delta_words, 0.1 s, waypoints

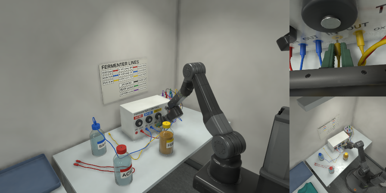R 90 703 1262, -58 70 42, 77 31 55, 12. Base. Camera 1537, -1 33 94, 100 3 0

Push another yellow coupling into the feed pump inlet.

R left 5 away 5 close 12 B500501500
